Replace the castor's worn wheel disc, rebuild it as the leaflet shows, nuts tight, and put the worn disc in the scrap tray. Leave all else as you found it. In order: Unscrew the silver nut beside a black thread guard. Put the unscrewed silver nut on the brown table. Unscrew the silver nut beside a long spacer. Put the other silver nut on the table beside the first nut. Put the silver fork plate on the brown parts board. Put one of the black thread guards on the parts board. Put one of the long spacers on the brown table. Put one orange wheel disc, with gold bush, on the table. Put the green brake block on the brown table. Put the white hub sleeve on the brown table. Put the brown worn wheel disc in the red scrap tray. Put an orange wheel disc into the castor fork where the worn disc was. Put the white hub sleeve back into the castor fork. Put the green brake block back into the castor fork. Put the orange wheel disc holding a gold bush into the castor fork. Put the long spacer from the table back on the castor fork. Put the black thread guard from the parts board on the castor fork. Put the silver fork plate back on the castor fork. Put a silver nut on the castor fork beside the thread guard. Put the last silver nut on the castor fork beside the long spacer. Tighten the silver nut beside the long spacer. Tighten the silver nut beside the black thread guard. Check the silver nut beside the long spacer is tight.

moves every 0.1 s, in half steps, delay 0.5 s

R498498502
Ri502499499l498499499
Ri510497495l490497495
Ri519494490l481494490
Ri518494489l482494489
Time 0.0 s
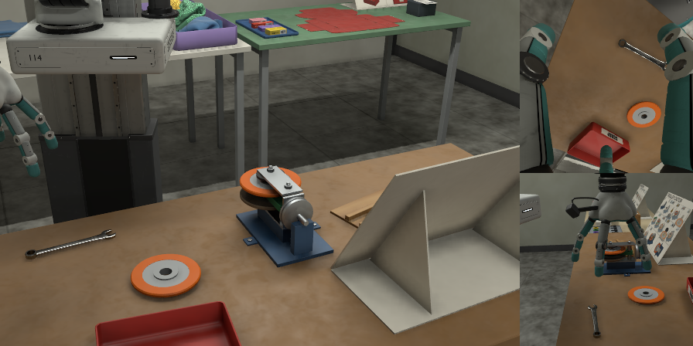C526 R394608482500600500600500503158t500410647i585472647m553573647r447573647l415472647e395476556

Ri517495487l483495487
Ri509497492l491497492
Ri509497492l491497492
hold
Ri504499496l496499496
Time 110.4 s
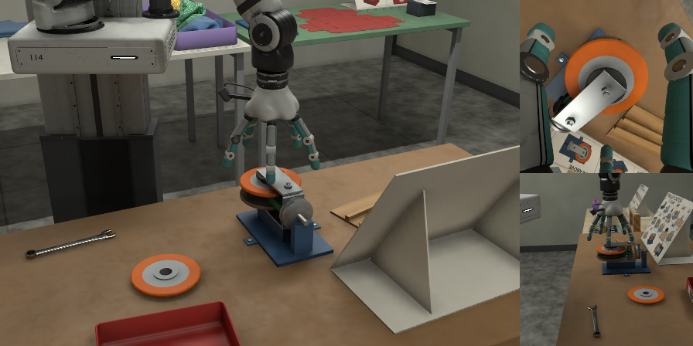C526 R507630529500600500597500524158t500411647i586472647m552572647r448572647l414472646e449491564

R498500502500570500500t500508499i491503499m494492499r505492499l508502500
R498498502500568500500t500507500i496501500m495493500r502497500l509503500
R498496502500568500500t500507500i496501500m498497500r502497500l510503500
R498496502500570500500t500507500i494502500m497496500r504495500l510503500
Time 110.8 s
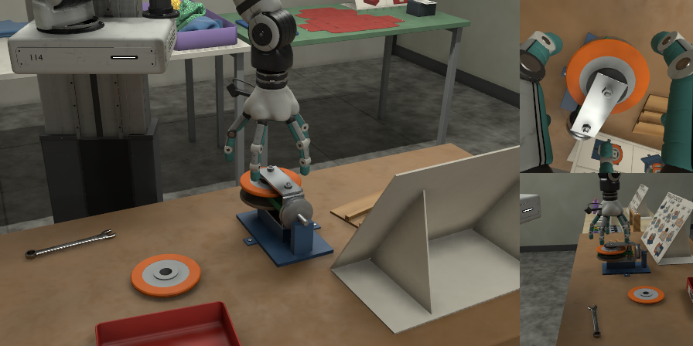C526 R507630529500600500598500481142t500420647i575476647m546563647r454563647l422475647e449491564

R500498502500570500500t500507500i491503500m496494500r506492500l510503500
R500500502500570498500t500508500i490503500m494492500r507491500l510504500
R498498502500570498500t500507500i489504500m493491500r507491500l511504500
R496496501500570500500t500507500i490504500m494491500r506491500l505502500
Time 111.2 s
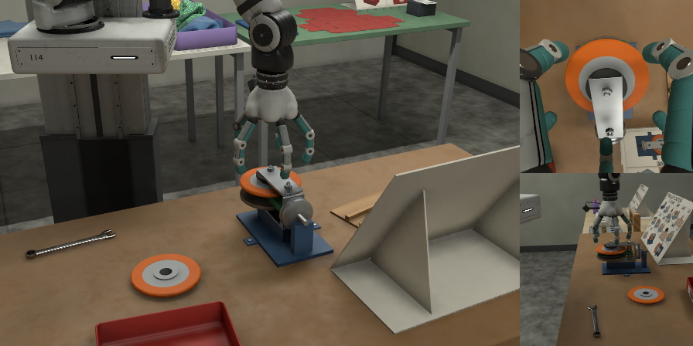C526 R507631529500600500576500435123t500429647i567478647m540555647r458557647l433478647e449491564

R496496501500568500500t500506500i489504500m494491500r506491500l505501500
R498498502500568500500t500507500i495501500m497496500r503496500l506502500
R498498502500570500500t500508500i495501500m497496500r503496500l509503500
R498498502500570500500t500510500i494502500m496495500r504495500l510503500
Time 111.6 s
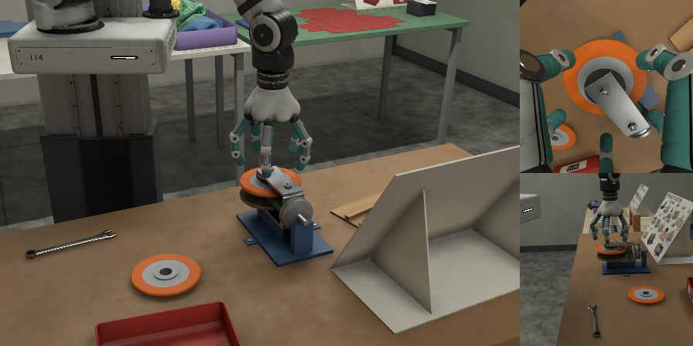C526 R507631529500600500533500406102t500439646i556482646m534547647r466547647l445482647e449491563

R498498502500570500500t500510500i491503500m494492500r506493500l511503500
R498498502500570500500t500511500i490503500m493491500r506491500l511504500
R498498502498568500500t500511500i489503500m493491500r507491500l511504500
R498498502498568500500t500511500i489504500m494491500r507491500l505502500
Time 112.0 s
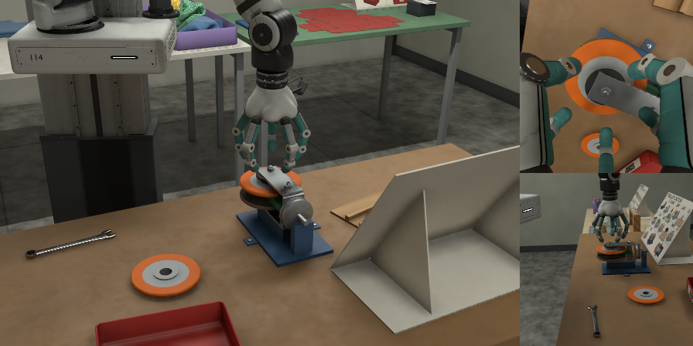C526 R507630529500600500482500402084t500448646i547485647m529540647r471540647l453485647e449491564

R498498502500570500500t500511500i489504500m494491500r507491500l505502500
R498500502500570498500t500511500i495502500m497495500r503495500l506502500
R498500502500570498500t500510500i495502500m496495500r503495500l509503500
R496498501500570500500t500505500i495502500m496495500r503495500l506502500
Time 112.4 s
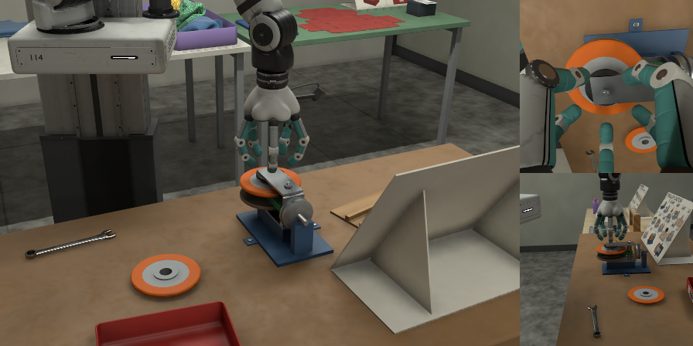C526 R507630529500600500435500424059t500462646i536488647m522530647r478530647l466489647e449491564

R498498502500570500500t500503500i495502500m496495500r503495500l506502500
R500498502500566500500t500501500m499498499r502498499l503501499
R500498502500554500500t500504498i495501497m497495497r503496497l506502497
R498498502500540500500t500501500i498500500m499499500r501499500l502500500
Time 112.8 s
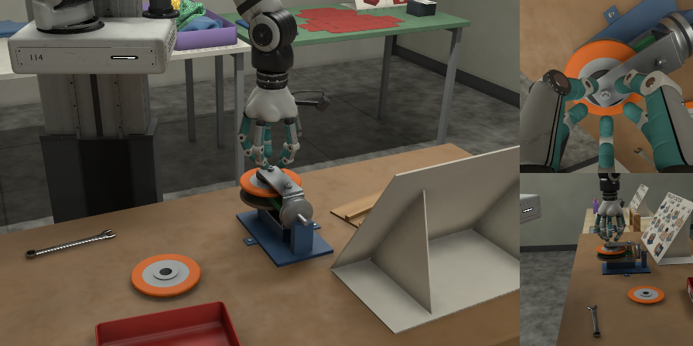C526 R507631529500600500406500466037t500476647i527491647m516522647r484523647l473491647e449491564

R498498502500522500500t500501499i497501499m498498499r501498499l502501499
Rt500504499i494502498m496495498r504495498l505502498
Rt500499501i500500501m500501501r500500501l500500501
hold
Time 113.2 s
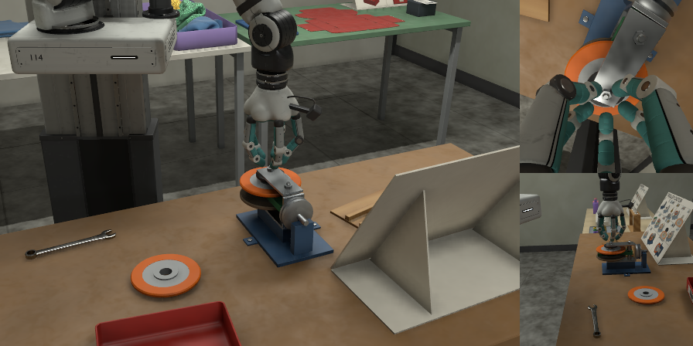C526 R507631529500600500401500513027t500479646i521493646m513517646r487518646l479493646e449491563

Rm503503501
R496500501
R496504501t500499500i501500500m501501500r499501500l499499500
R496510501
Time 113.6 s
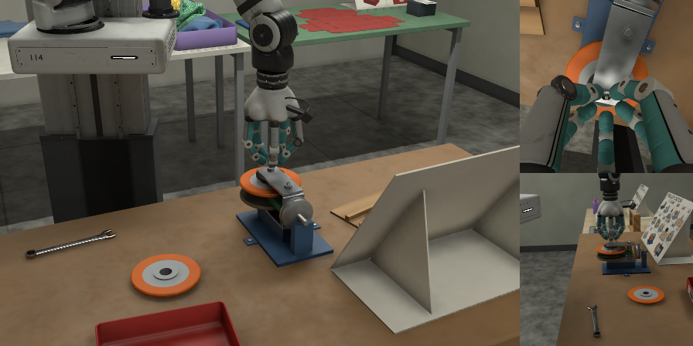C526 R507631529500600500403500523020t500482645i517494645m510514645r489515645l482495645e449491563

R498512502l499500500
R498514502
R498516502t500499500i501499500m501501500r500501500l499500500
R498512502
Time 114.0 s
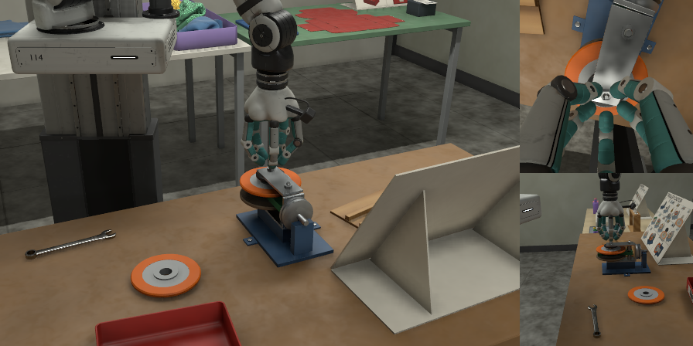C526 R507631529500600500403500523026t500479647i520494647m513517646r488517647l480494647e449492563

hold
R497502504i501500500
Rt500499500r499501500
Ri502500500
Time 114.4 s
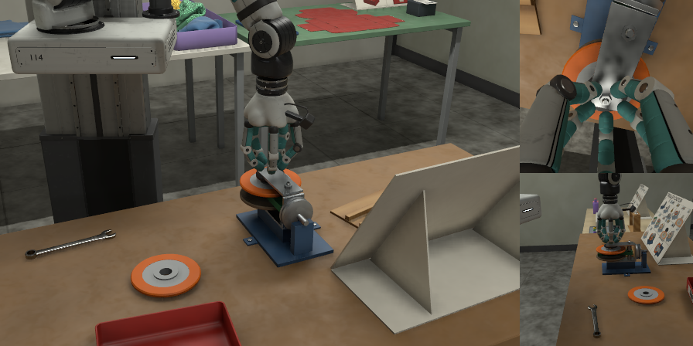C526 R507635529500600500403500522028t500478647i520493647m513518646r487518647l479493647e451493562

Ri501500500
Rt500501500i499500500m499499500r500499500l501500500
Rt500504500i496501500m497497500r502497500l504501500
hold
Rt500504500i496501500m497497500r502497500l504501500
Rt500504500i496501500m498497500r502497500l504501500
Rt500504500i496501500m498497500r502497500l504501500
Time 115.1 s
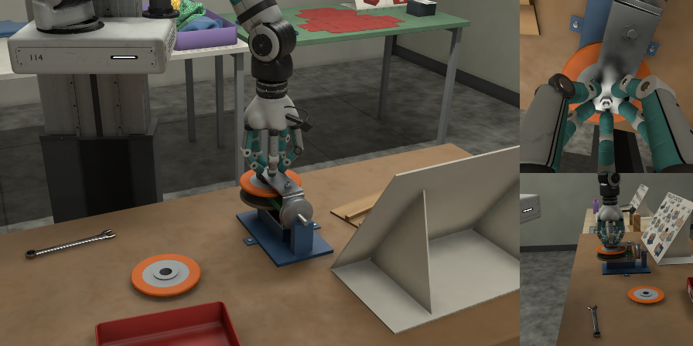C526 R507635530500600500403500522029t500478646i521493646m513518646r487518646l479493646e451494562

Rt500504500i496501500m498496500r502497500l504501500
Rt500504500i496501500m498497500r503497500l504501500
R496500501t500504500i496501500m497497500r502497500l504501500
R496498501t500499500i501500500m500501500r503496500l499500500
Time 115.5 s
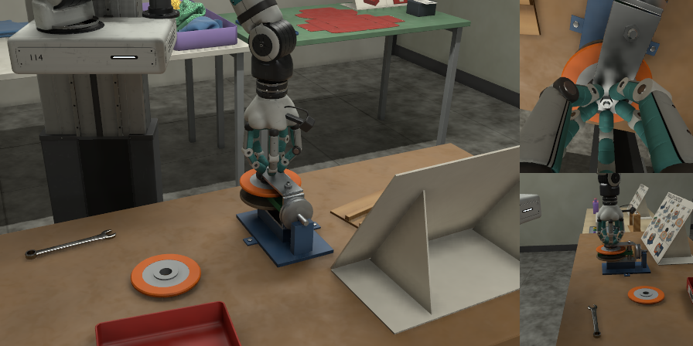C526 R507635530500600500403500522019t500483646i517495646m510514646r489515646l484495646e451494562

Ri501500500r503496500l499500500
Rt500504498i495502498m497496498r502497498l505502498
Rt500509496i489503495m494492495r504495495l510503495
Rt500510495i488504493m493490494r505493494l512504493
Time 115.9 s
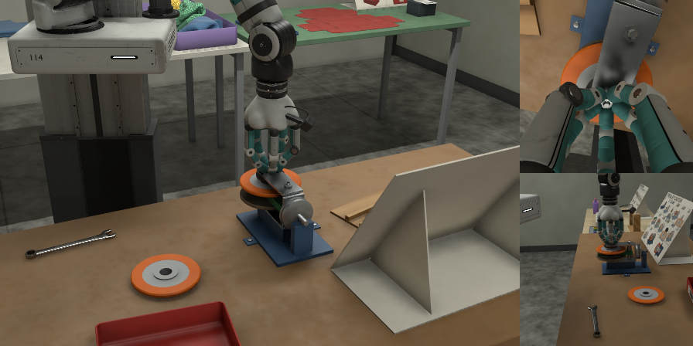C526 R507635530500600500403500522012t500487647i513496647m508512647r492512647l487496647e451494562

Rt500507497i490502495m495492496r505494496l509502495
Rt500508496i490502494m495492495r505493495l511502494
Ri489503494m495491494r506492494l512502494
Rt500509495i488503493m494490493r507492494l512503493
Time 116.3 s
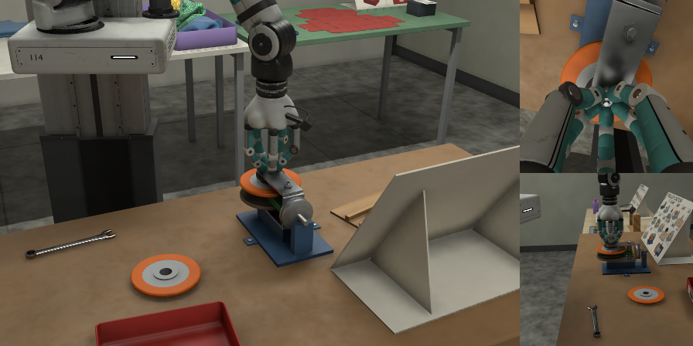C526 R507635530500600500403500522009t500487647i513496647m507511646r493510646l488496647e451494562

R496500501500496500500r506492494
R496500501500480500500m495491494
R498500502500458500500r506493495
R498500502500430500500
R496504501500408500500t500505497i494501497m500496499r501500500l507501497
R496506501500400500500t500502499i495502497m498495498r503497498l505502497
R496506501500398500500t500503499i494502497m497494497r503496497l506502497
